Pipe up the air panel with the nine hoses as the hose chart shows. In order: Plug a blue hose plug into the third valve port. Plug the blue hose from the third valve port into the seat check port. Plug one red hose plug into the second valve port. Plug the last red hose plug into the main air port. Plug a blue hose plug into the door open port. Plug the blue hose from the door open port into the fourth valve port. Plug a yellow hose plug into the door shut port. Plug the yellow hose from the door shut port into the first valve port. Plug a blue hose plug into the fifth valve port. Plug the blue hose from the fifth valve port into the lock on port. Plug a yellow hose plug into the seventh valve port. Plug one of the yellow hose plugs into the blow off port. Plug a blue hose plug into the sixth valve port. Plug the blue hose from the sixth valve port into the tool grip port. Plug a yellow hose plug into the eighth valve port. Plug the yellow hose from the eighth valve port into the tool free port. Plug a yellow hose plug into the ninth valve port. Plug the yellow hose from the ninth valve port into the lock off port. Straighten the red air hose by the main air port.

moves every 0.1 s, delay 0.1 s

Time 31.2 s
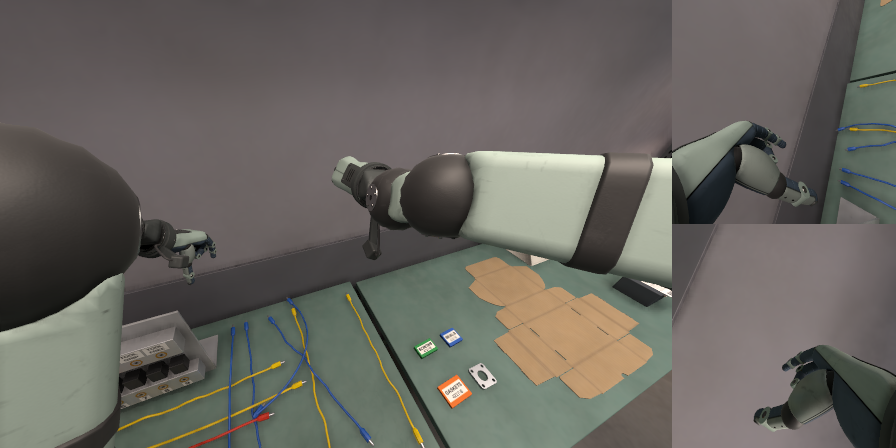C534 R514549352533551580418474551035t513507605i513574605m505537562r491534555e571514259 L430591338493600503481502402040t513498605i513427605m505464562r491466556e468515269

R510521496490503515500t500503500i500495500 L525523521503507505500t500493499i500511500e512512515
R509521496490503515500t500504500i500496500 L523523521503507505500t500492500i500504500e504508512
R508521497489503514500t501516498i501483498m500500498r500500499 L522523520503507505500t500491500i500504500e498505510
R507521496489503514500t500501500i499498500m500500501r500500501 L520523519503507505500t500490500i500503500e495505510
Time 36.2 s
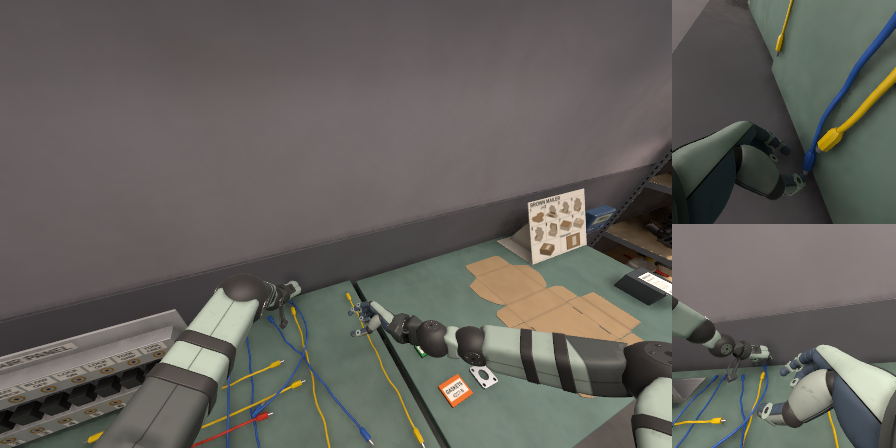C534 R513638332416553493492500600028t512511605i512568606m505537562r491534556e608580278 L456681385463585538428500431018t513482605i513439605m505463563r491466556e460583309

L500505499
L500505499
L500505499501500500500
L500504498
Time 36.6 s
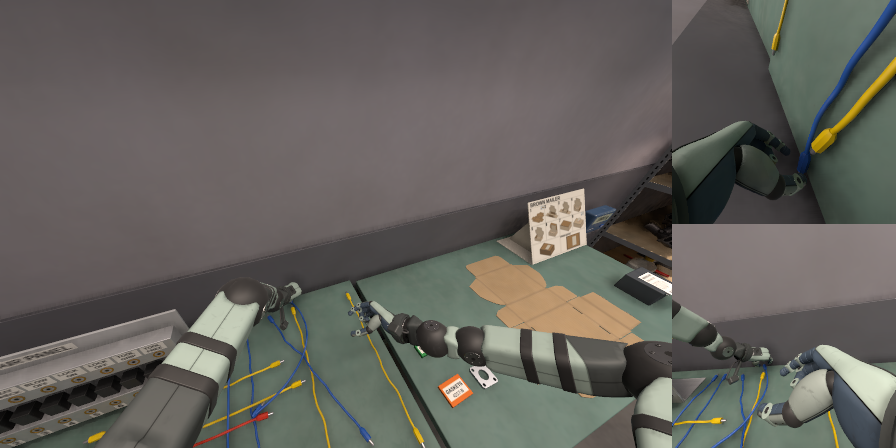C534 R513638332416553493492500600028t512511605i512568606m505537562r491534556e608580278 L456684385463585538428500431018t513482605i513439605m505463563r491466556e459586309

L500504498
L500504499500499500500
L500505499
L500504499
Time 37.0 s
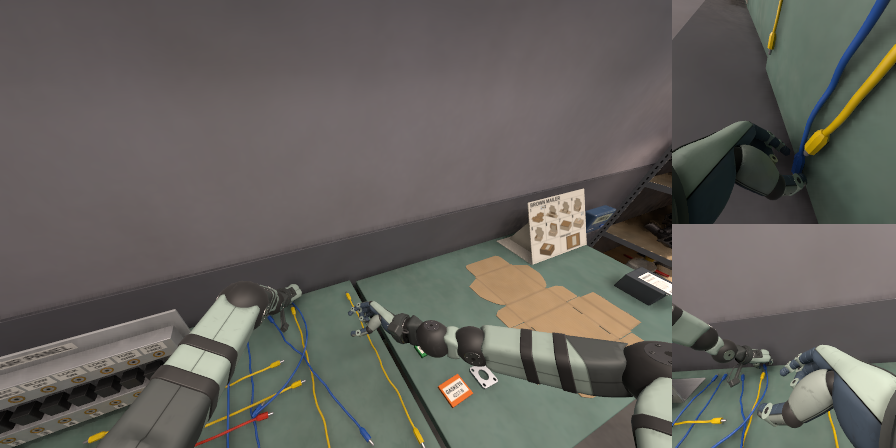C534 R513638332416553493492500600028t512511605i512568606m505537562r491534556e608580278 L456686385463585538428500430018t513482605i513439605m505463563r491466556e459588308

L499503499
L499502499
hold
hold
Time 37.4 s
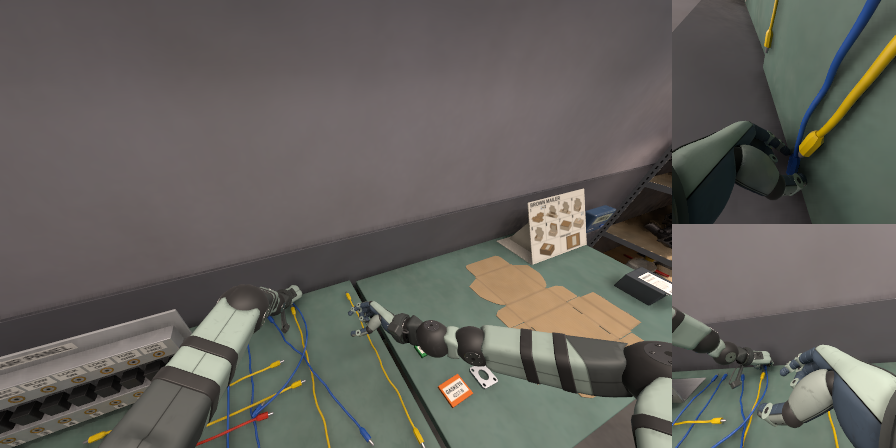C534 R513638332416553493492500600028t512511605i512568606m505537562r491534556e608580278 L456688385463585538429500430018t512482605i513439605m505463563r491466556e459590308

hold
hold
Li499500500
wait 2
Lt501499500
Lt500496500i500504500
Lt500495500i500505500
L500499499i500505500
Lt501495500i501506500
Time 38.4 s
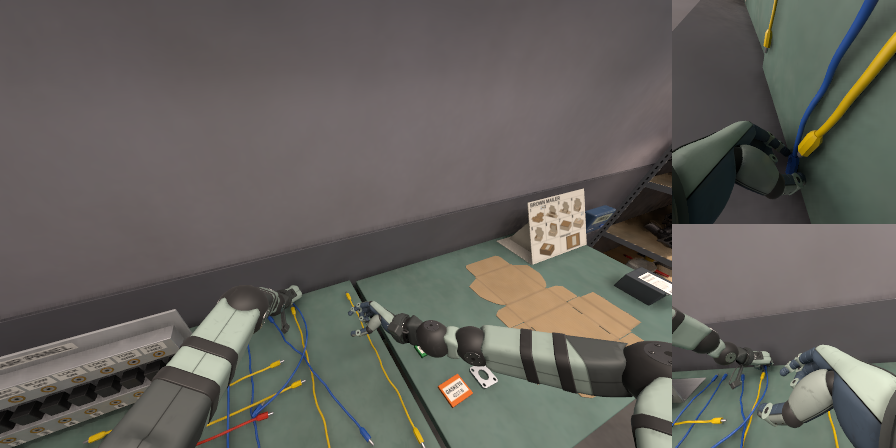C534 R513638332416553493492500600028t512511605i512568606m505537562r491534556e608580278 L456688385463585538429500430015t512480604i512441605m505464562r491466556e459590308

Lt501496500i501505500
Lt501496500i501506500
Lt500496500i500506500
Lt500496500i500506500
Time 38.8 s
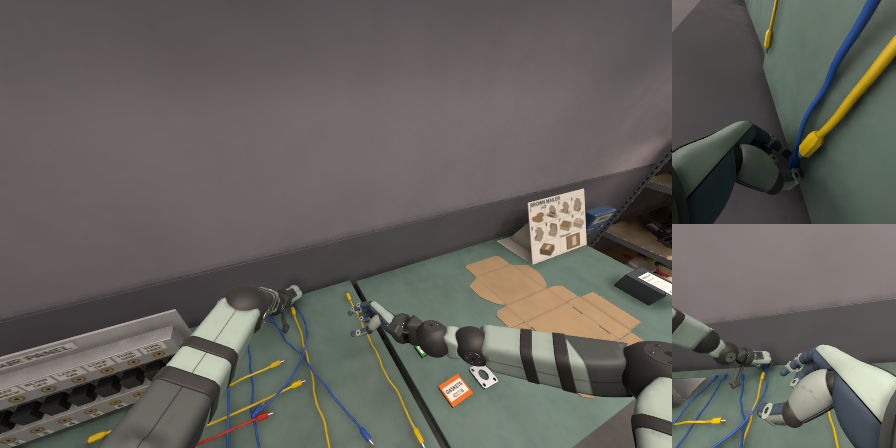C534 R513638332416553493492500600028t512511605i512568606m505537562r491534556e608580278 L456688385463585538429500430006t513474604i513447606m505463562r491466556e459590308

Lt500496500i501507500
Lt500497499i501505498
Lt501492497i502510496m500500498r500500498
Lt502486495i503515494m500500497
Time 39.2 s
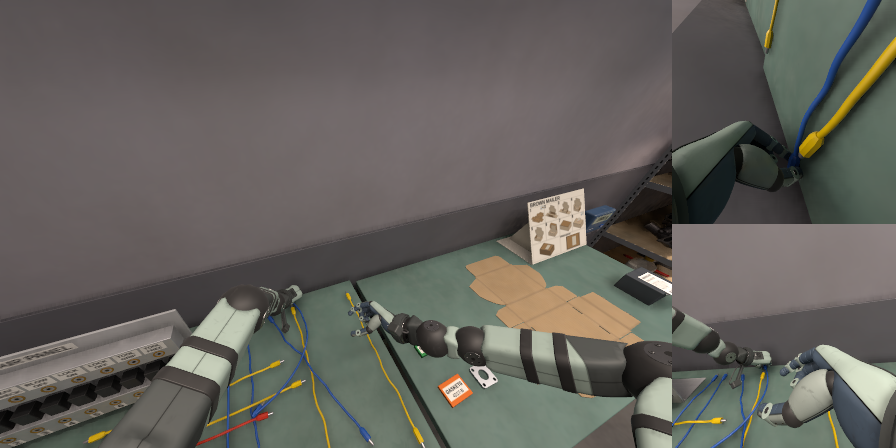C534 R513638332416553493492500600028t512511605i512568606m505537562r491534556e608580278 L456687385463585538429500430004t512473605i513450607m505463562r491466556e459590308

Lt502487496i502512496r500500497
Lt501490497i501510496m500500497
Lt501489496i501512495m500500497r500500498
Lt501490497i501510496r500500498
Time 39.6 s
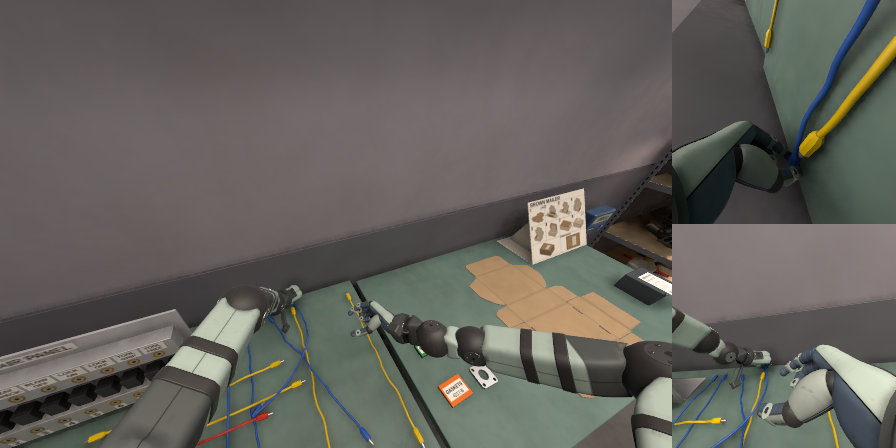C534 R513638332416553493492500600028t512511605i512568606m505537562r491534556e608580278 L456688385463585538429500430003t513472604i513451606m505463559r491466553e459590308

Lt501494498i501506498m500500497r500500498
L499496498r500500498
L500492497m500500497r500499498
L501486497
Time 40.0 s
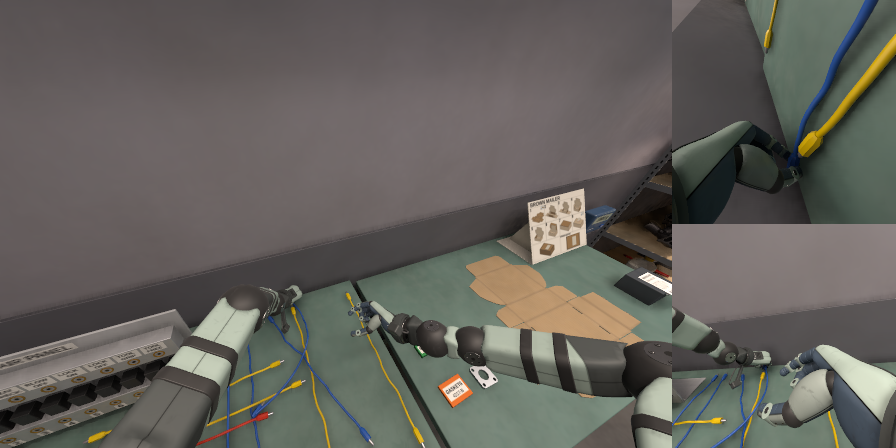C534 R513638332416553493492500600028t512511605i512568606m505537562r491534556e608580278 L456687385463585538429500430003t513473604i513451605m505463556r491466551e459590308

L501481497
L501475495500501500500r500499499
L501471492500502500500
L501469491500504500500
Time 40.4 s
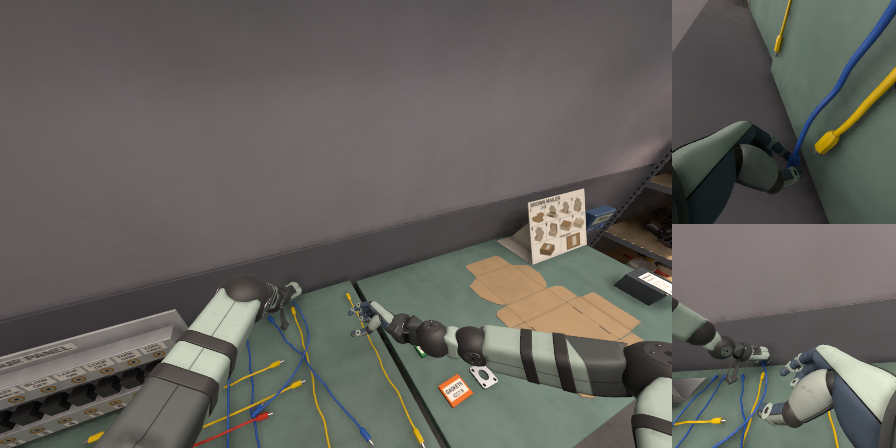C534 R513638332416553493492500600028t512511605i512568606m505537562r491534556e608580278 L456680384463585538428500430003t513473604i513451605m505463554r491465549e461581309

L501469491500504500500
L501469490500504500500
L502469489500504500500
L502469489500504500500
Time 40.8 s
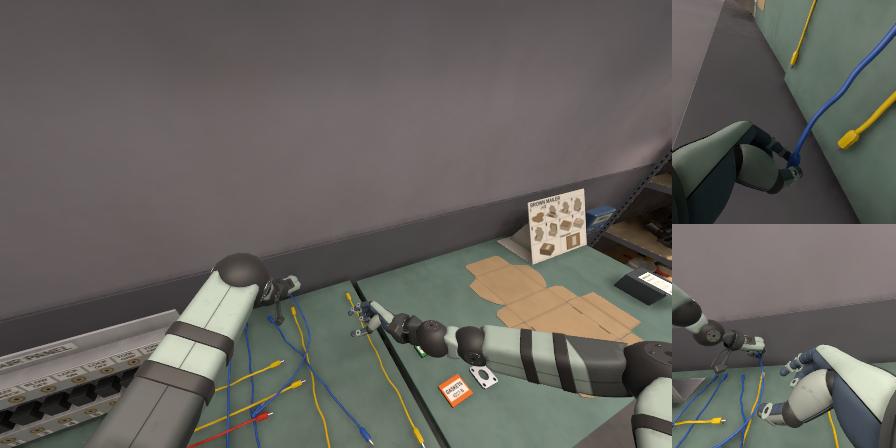C534 R513638332416553493492500600028t512511605i512568606m505537562r491534556e608580278 L457667380465585540425500434003t513473604i513451605m505463554r491464548e463568308

L501470488500504500500
L501470487500504500500
L501470486499504500500
L501470486499504500500
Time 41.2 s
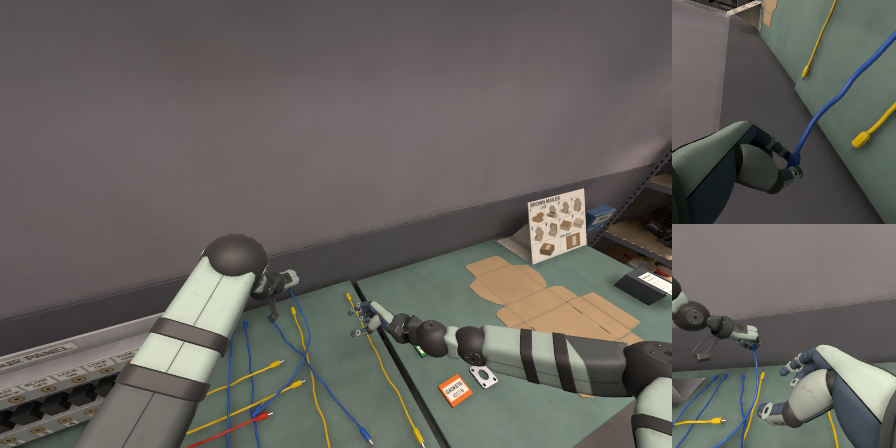C534 R513638332416553493492500600028t512511605i512568606m505537562r491534556e608580278 L458655376467584543421500439003t513473604i513451605m505463554r491464548e465556304

L501470485500504500500
L501470484500504500500
L500470483500504500500
L500471482500504500500e496472490
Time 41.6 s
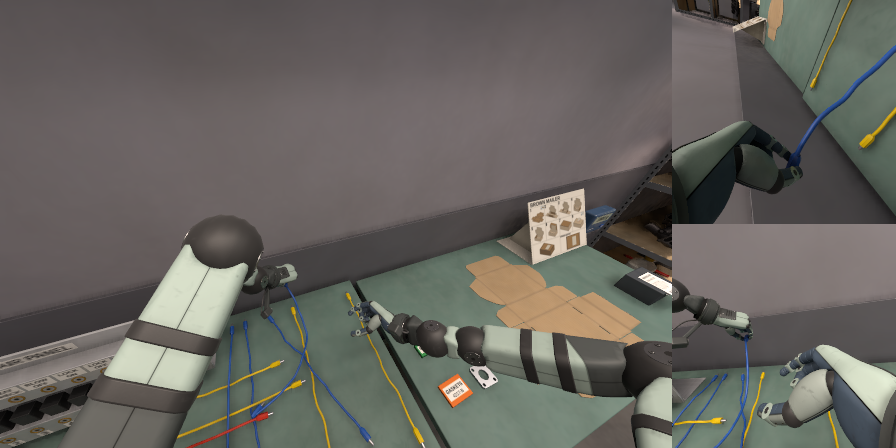C534 R513638332416553493492500600028t512511605i512568606m505537562r491534556e608580278 L459641369470584544417500444003t513473604i513451605m505463554r491464548e467542298

L501472481500504500500e490471489
L501474482500504500500
L501479484499503500500
L501482488499502500500
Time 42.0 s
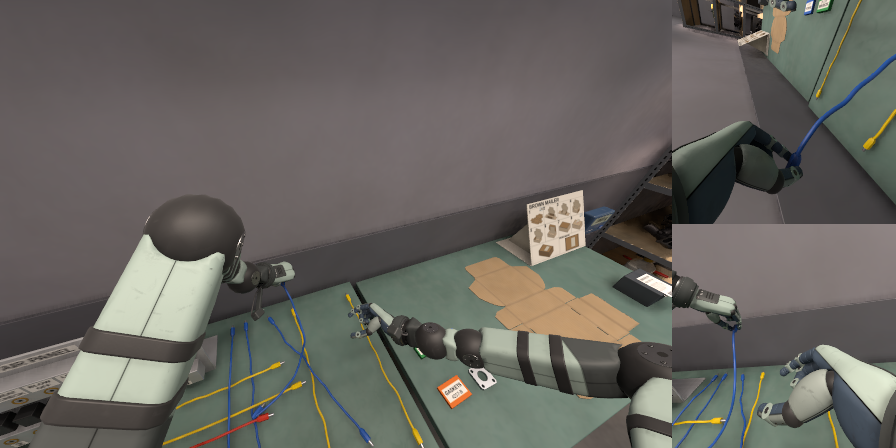C534 R513640332416553493492500600028t512511605i512568606m505537562r491534556e608581278 L460632362472584546414500449003t513473604i513451605m505463554r491464548e465533292

L501487490
L500492494500501500500
L499496497
hold
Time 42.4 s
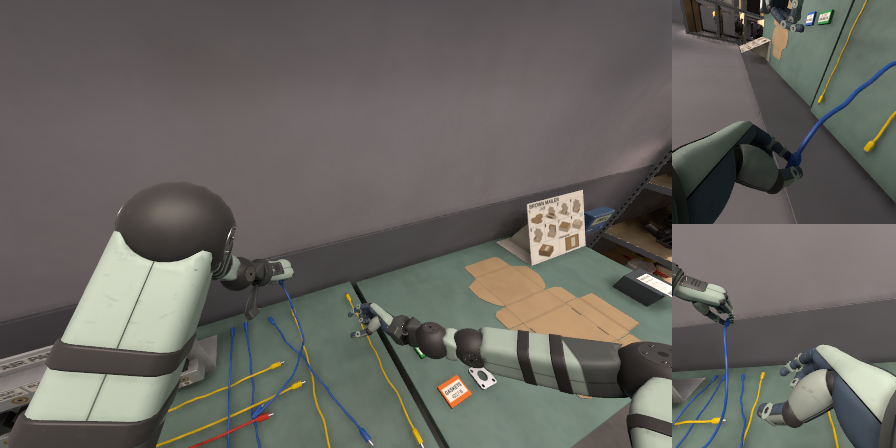C534 R513640333416553493492500600028t512511605i512568606m505537562r491534556e608581278 L460627359473585546413499450003t513473604i513451605m505463554r491464548e465531290

hold
hold
hold
hold
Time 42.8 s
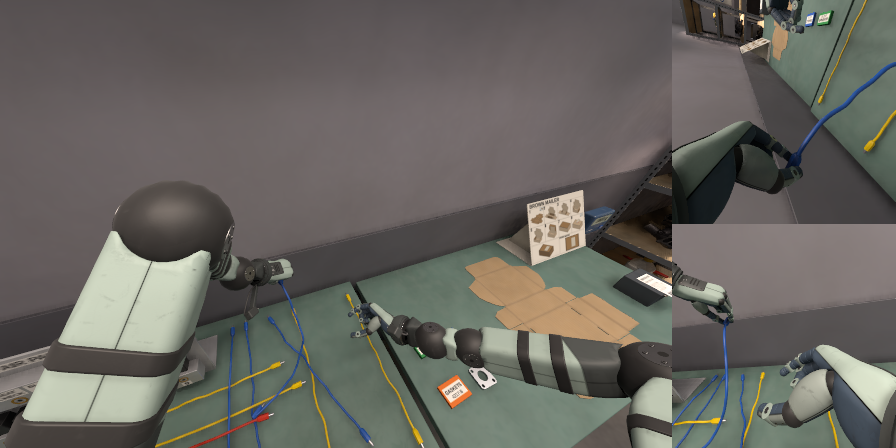C534 R513640333416553493492500600028t512511605i512568606m505537562r491534556e608581278 L460627359473585546413499451003t513473604i513451605m505463554r491464548e465530290

hold
hold
hold
hold
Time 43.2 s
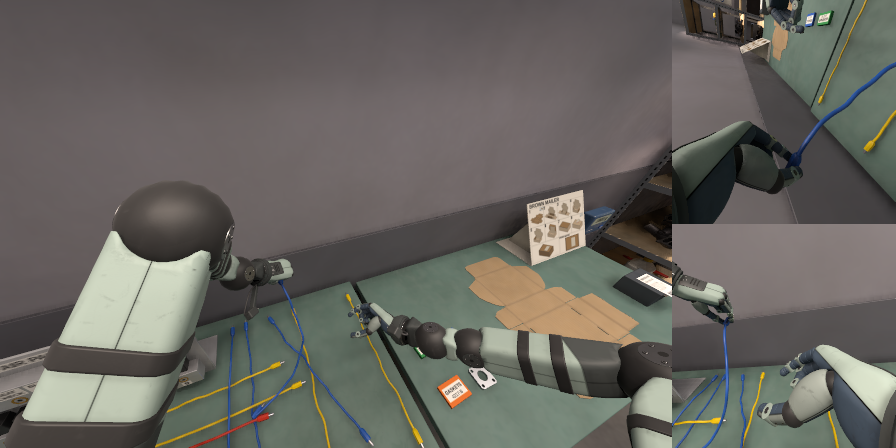C534 R513640333416553493492500600028t512511605i512568606m505537562r491534556e608581278 L460627359473585546413499451003t513473604i513451605m505463554r491464548e465530290

hold
Lt501490497i501510497
Lt502485495i503514494
Li503515494m500499499r500500499
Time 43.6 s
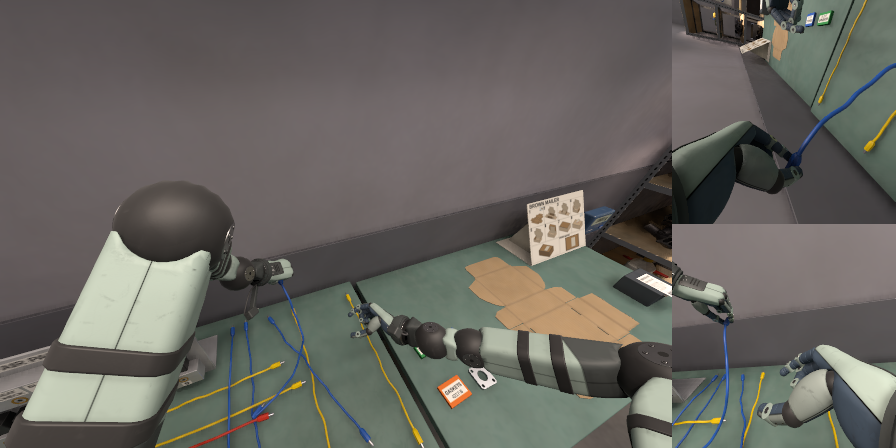C534 R513640333416553493492500600028t512511605i512568606m505537562r491534556e608581278 L460627359473585546413499451003t513472604i513451605m505463554r491464548e465530290

hold
hold
Lm500500499r500499499
hold
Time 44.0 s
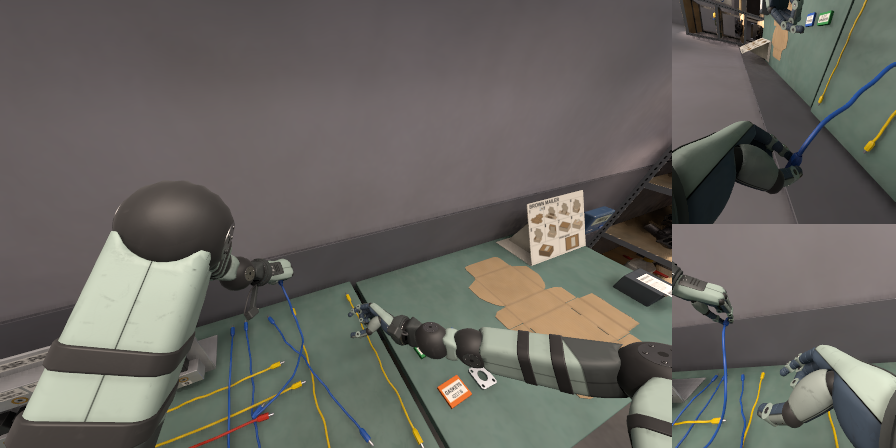C534 R513640333416553493492500600028t512511605i512568606m505537562r491534556e608581278 L460627359473585546413499451003t513472604i515451605m505462553r491464548e465530290

hold
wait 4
Le490499502
L499500499e475494501
Le465492500
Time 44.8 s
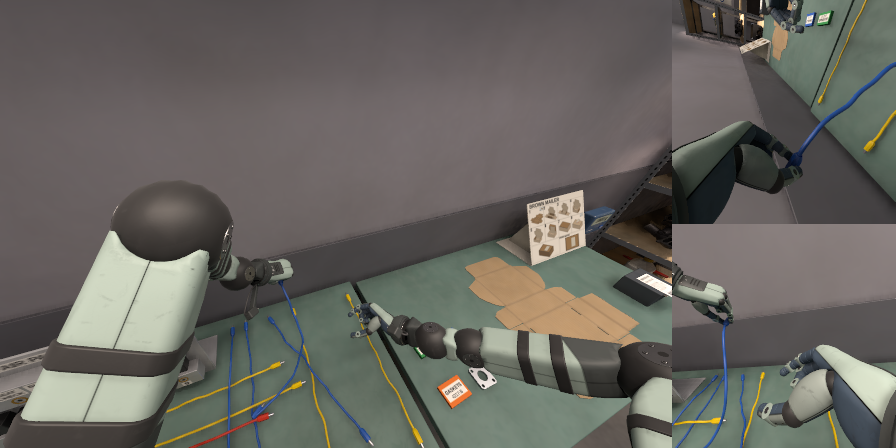C534 R513640333416553493492500600028t512511605i512568606m505537562r491534556e608581278 L460627359473585546413499451003t513472604i515451605m505462553r491463547e463530290

Le461494499
Le460497499
Le461501499
Lt503485495e461504499
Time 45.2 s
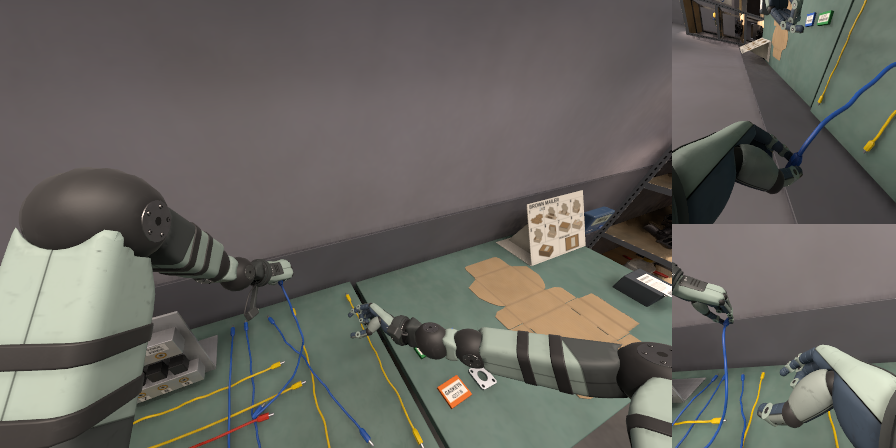C534 R513640333416553493492500600028t512511605i512568606m505537562r491534556e608581278 L460627359473585546413499451003t513472604i515451605m505462553r491463547e444527288

Le461507499
Le462510499
Le464514500
Le465517500
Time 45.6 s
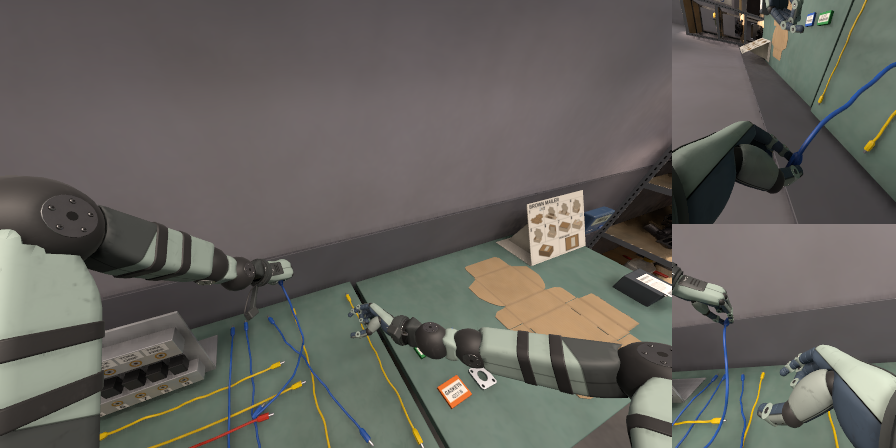C534 R513640333416553493492500600028t512511605i512568606m505537562r491534556e608581278 L460627359473585546413499451003t514472604i515451605m505462553r491463547e431529288

Le467519500
Le469521500
Le471523501
L501499499e474525501
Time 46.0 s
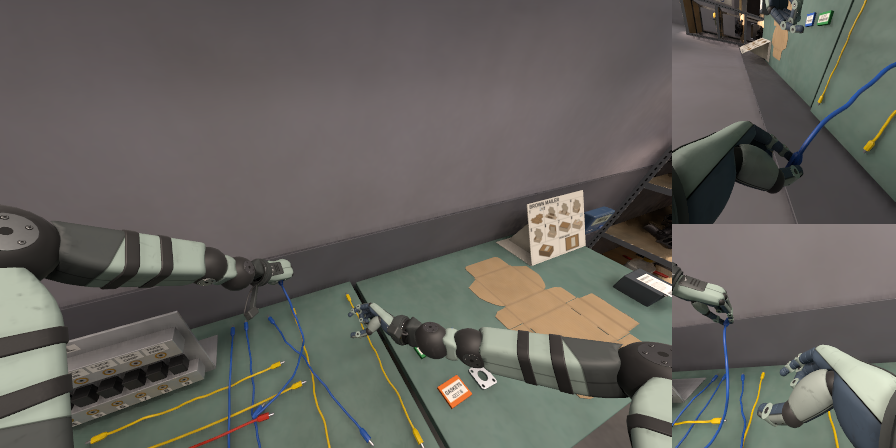C534 R513640333416553493492500600028t512511605i512568606m505537562r491534556e608581278 L460627359473585546413499451003t514472604i515451605m505462553r491463547e417536287

Le476526501
Le479527501
Le482526501
Le485526501
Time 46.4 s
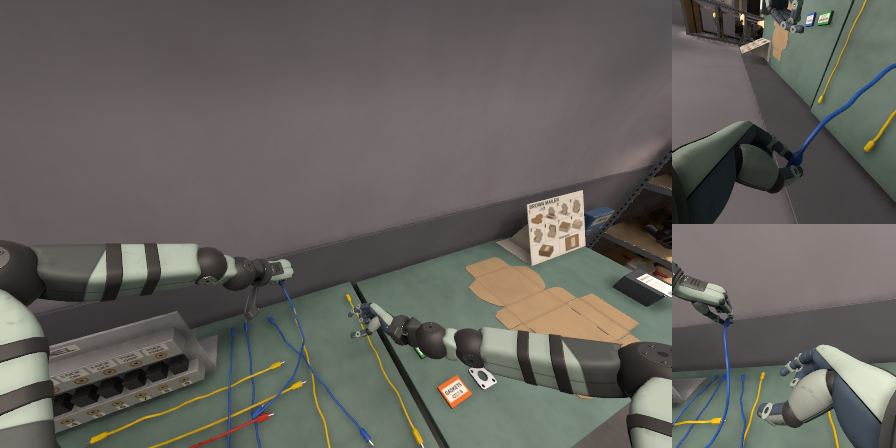C534 R513640333416553493492500600028t512511605i512568606m505537562r491534556e608581278 L460627359473585546413499451003t514472604i515451605m505462553r491463547e404550286

Le486526501
Le488526501
Le491525501
Le493524501
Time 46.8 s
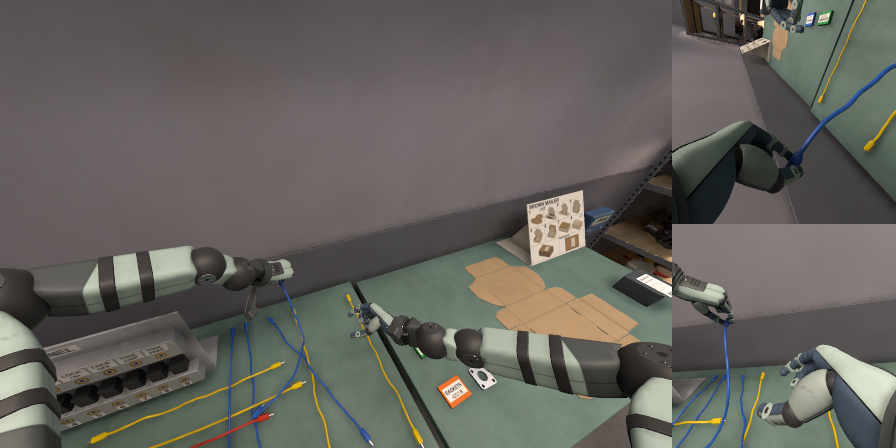C534 R513640333416553493492500600028t512511605i512568606m505537562r491534556e608581278 L460627359473585546413500451003t514472604i515451605m505462553r491463547e400558286

L499498498e494521500
L498495495501501500500
L496492491502501500500
L495487487504501501500
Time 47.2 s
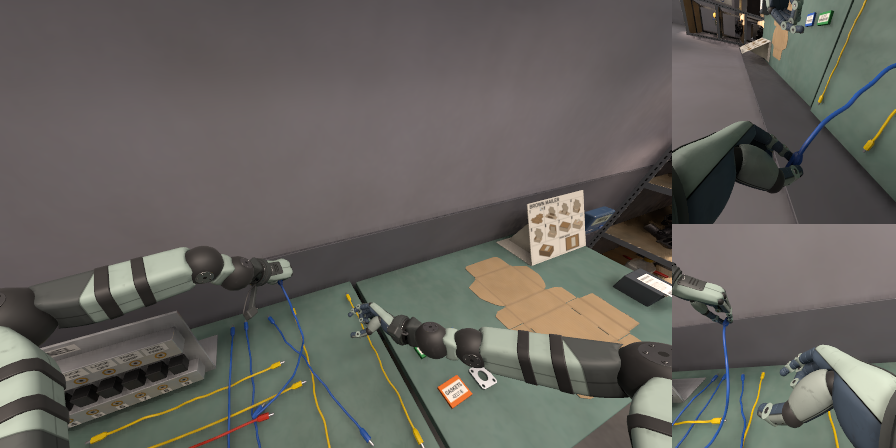C534 R513640332416553493492500600028t512511605i512568606m505537562r491534556e608581278 L460626359473584546413500451003t514472604i515451605m505462553r491463547e397565285

L492484483504502502500
L491479480505503502500
L490477479506503502500
L490476479507503502500
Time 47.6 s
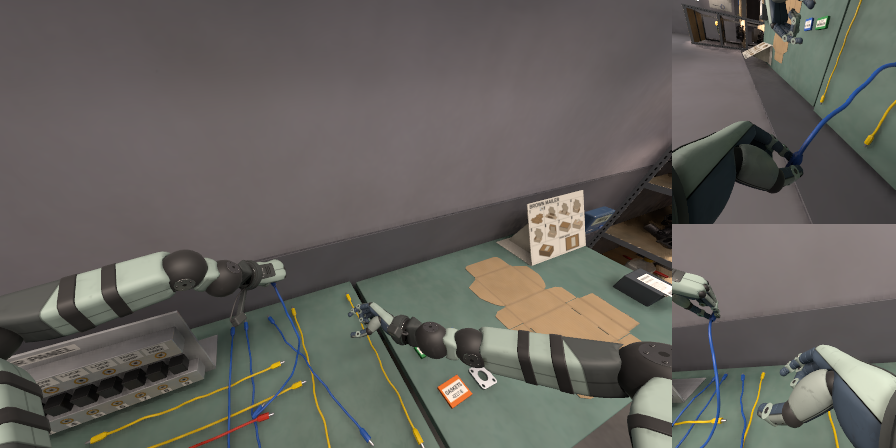C534 R513639333416553493492500600028t512511605i512568606m505537562r491534556e608581278 L457620353473581552411501454003t514472604i515451605m505462553r491463547e392564279

L491476479506503502500
L492476480506502502500
L494475482506502502500
L495475483506503502500
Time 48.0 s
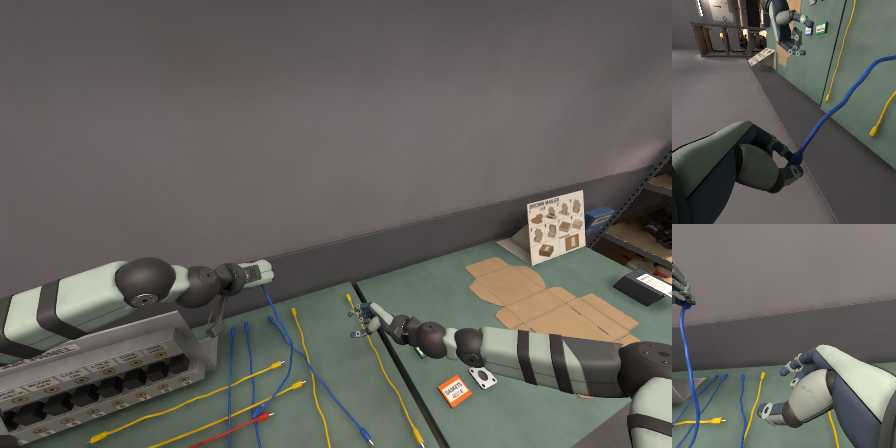C534 R513639333416553493492500600028t512511605i512568606m505537562r491534556e608581278 L453610345473575561410502457003t514472604i515451605m505462553r491463547e386564270

L496475484506503502500
L497474486506503502500
L497474488507503503500
L499474489507503503500
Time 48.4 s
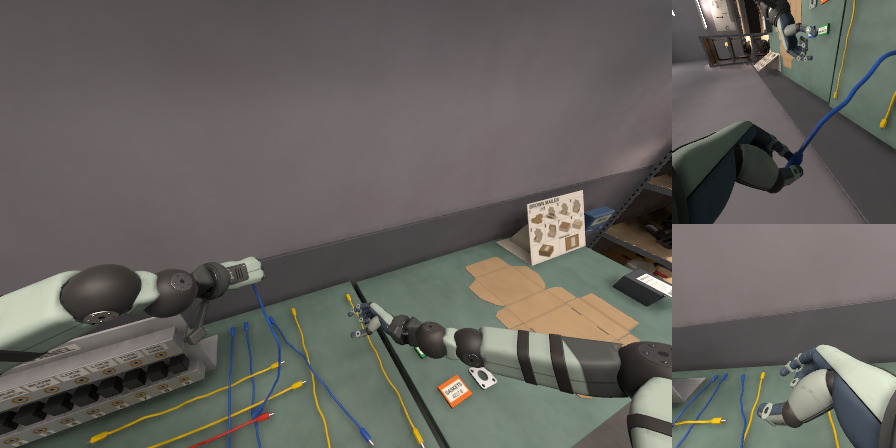C534 R513639333416553493492500600028t512511605i512568606m505537562r491534556e608581278 L451599339474568569408504461003t514472604i515451605m505462553r491463547e383565263

L500474490506502502500
L500474492506502502500
L500474494506503502500
L501474495507503502500
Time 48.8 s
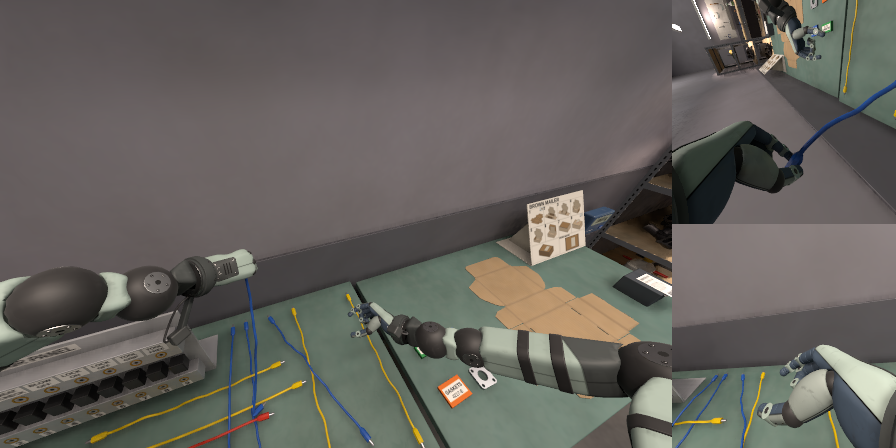C534 R513639333416553493492500600028t512511605i512568606m505537562r491534556e608581278 L450587335474559577406504466003t514472604i515451605m505462553r491463547e381564259

L502473495507503502500
L503473496507503503500
L504472497507503503500
L506472497507503502500
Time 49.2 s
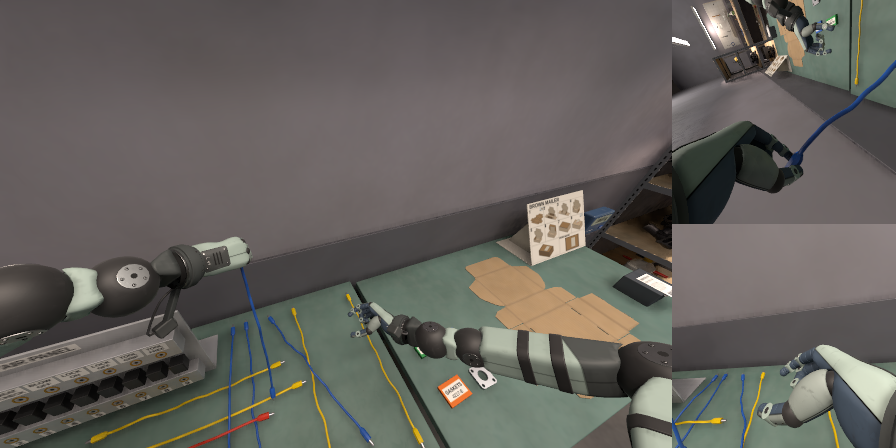C534 R513639333416553493492500600028t512511605i512568606m505537562r491534556e608581278 L451577334476551582405504470003t514472604i515451605m505462553r491463547e381562258

L507471497508504502500
L508471498508503503500e504493505
L509471499507503503500
L511472500507503502500
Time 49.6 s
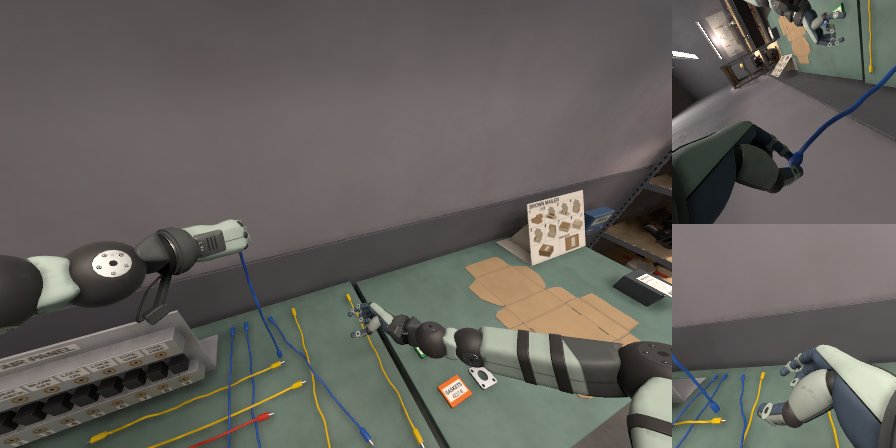C534 R513639333416553493492500600028t512511605i512568606m505537562r491534556e608581278 L453564334478541589403503475003t514472604i515451605m505462553r491463547e382559258

L511471501508503502500
L512472502507503502500
L512472502507503502500
L511475501506503502500
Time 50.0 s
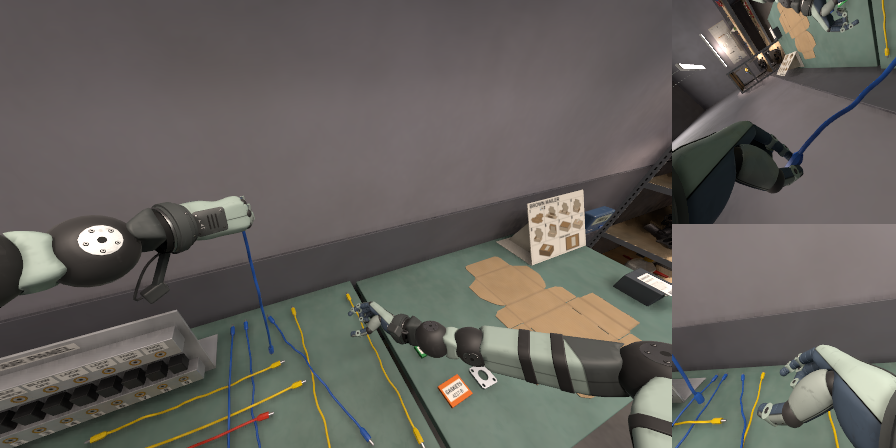C534 R513639333416553493492500600028t512511605i512568606m505537562r491534556e608581278 L458552335481531593402502480003t514472604i515451605m505462553r491463547e385553260

L509480501505502502500
L508485500504502501500
L506489500503501501500
hold
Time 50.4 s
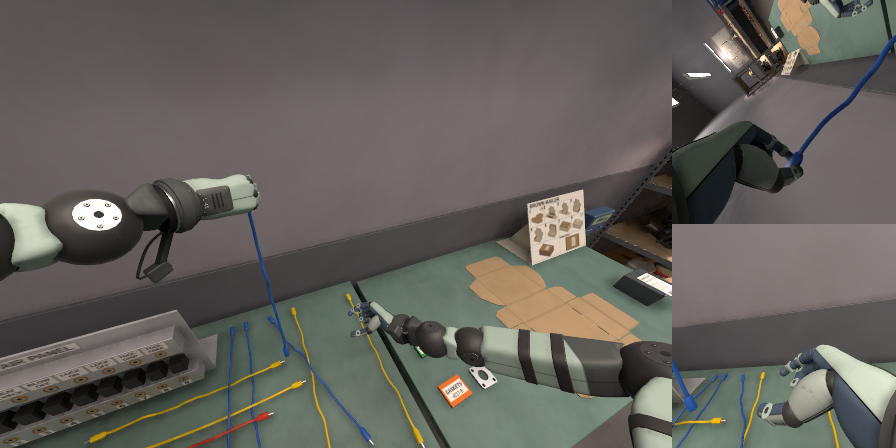C534 R513639333416553493492500600028t512511605i512568606m505537562r491534556e608581278 L462543336484523596401501484003t514472604i515451605m505462553r491463547e388548262

L501498498501500500500
hold
hold
hold
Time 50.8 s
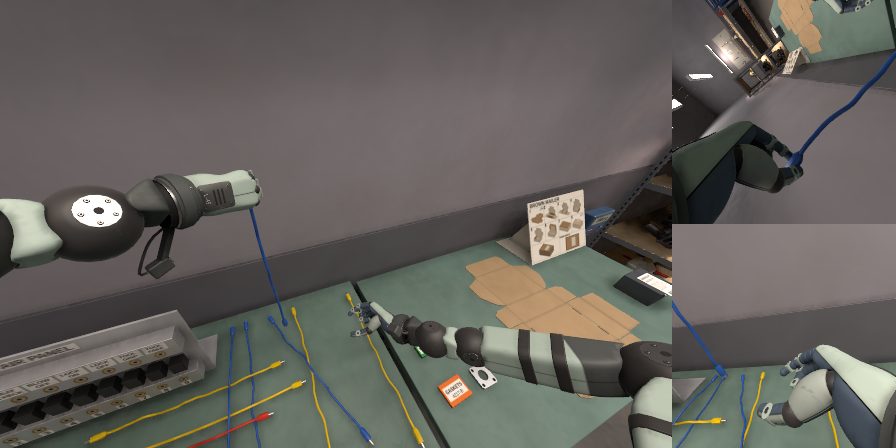C534 R513639333416553493492500600028t512511605i512568606m505537562r491534556e608581278 L463542336484522596401501484003t514472604i515451605m505462553r491463547e388548262

hold
hold
L501500498
hold
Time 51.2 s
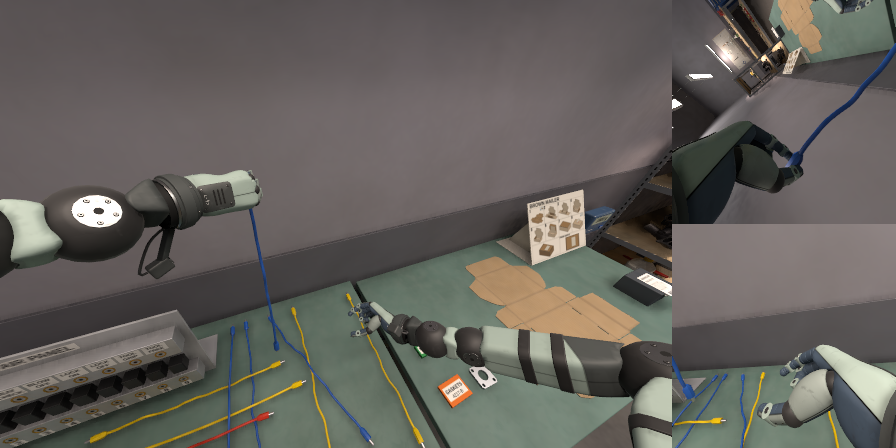C534 R513639333416553493492500600028t512511605i512568606m505537562r491534556e608581278 L463542336484522596401501484003t514472604i515451605m505462553r491463547e388548262

hold
hold
hold
hold
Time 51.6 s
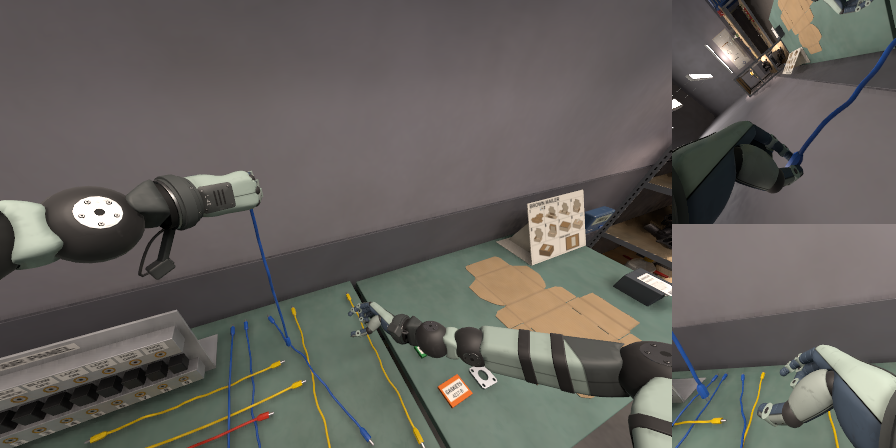C534 R513639333416553493492500600028t512511605i512568606m505537562r491534556e608581278 L463542336484522596401501484003t514472604i515451605m505462553r491463547e388548262

hold
hold
hold
hold
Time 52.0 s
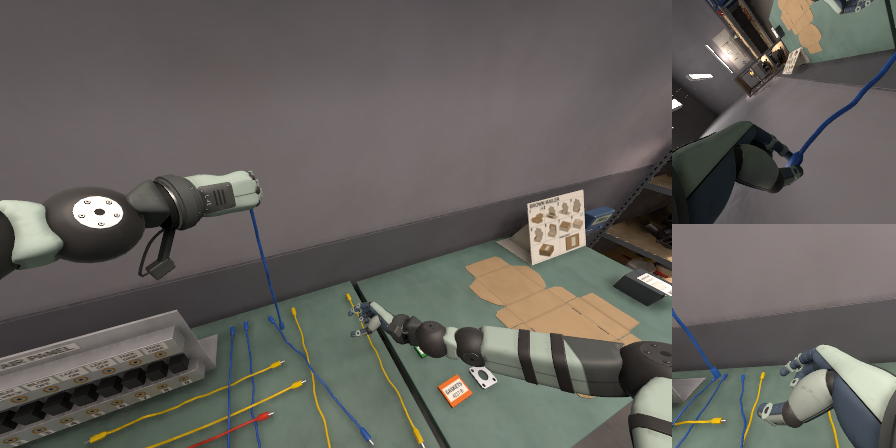C534 R513639333416553493492500600028t512511605i512568606m505537562r491534556e608581278 L463542336484522596401501484003t514472604i515451605m505462553r491463547e388548262

hold
hold
hold
hold
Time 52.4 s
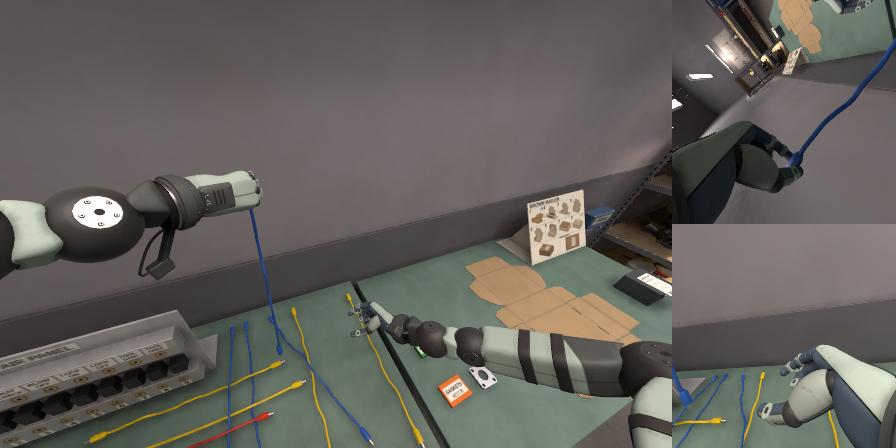C534 R513639333416553493492500600028t512511605i512568606m505537562r491534556e608581278 L463542336484522596401501484003t514472604i515451605m505462553r491463547e388548262

Lt503485495i501513495
hold
hold
hold
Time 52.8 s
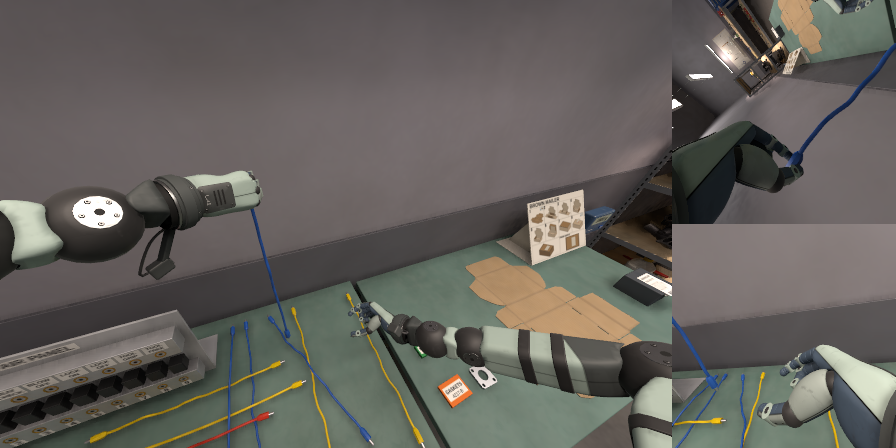C534 R513639333416553493492500600028t512511605i512568606m505537562r491534556e608581278 L463542336484522596401501484002t515472604i514451605m505462553r491463547e388548262

hold
hold
Lt500485495i502514495
hold
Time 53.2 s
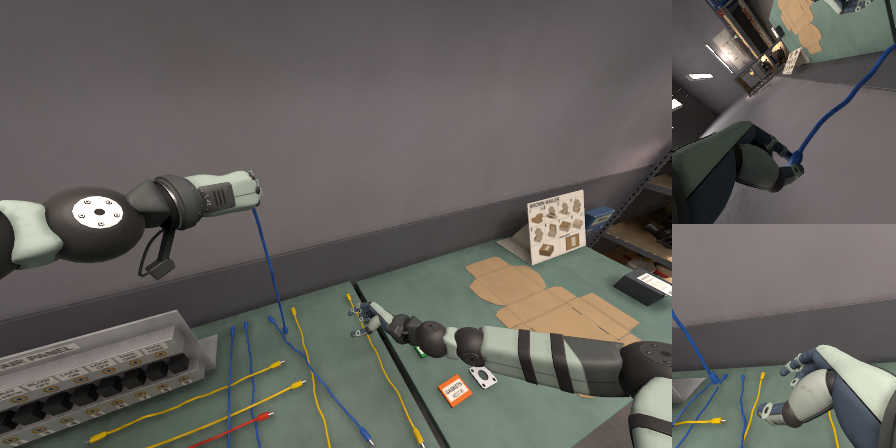C534 R513639333416553493492500600028t512511605i512568606m505537562r491534556e608581278 L463542336484522596401501484002t516472604i514451605m505462553r491463547e388548262

hold
hold
hold
hold
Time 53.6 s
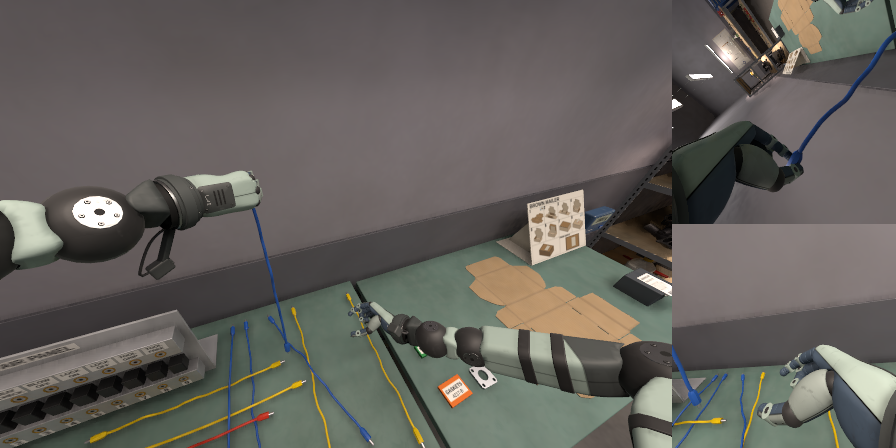C534 R513639333416553493492500600028t512511605i512568606m505537562r491534556e608581278 L463542336484522596401501484002t515471604i514450606m505462553r491463547e388548262

hold
hold
Lt500487495i502516494
hold
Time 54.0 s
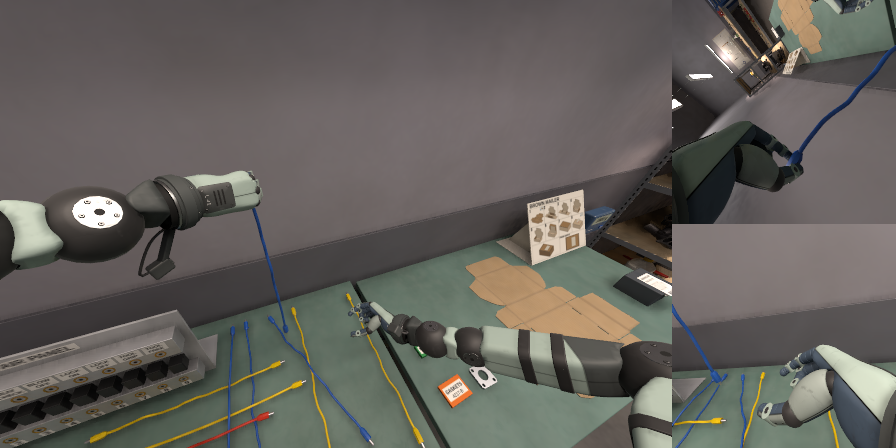C534 R513639333416553493492500600028t512511605i512568606m505537562r491534556e608581278 L463542336484522596401501484002t515471604i514450606m505462553r491463547e388548262

hold
hold
hold
hold
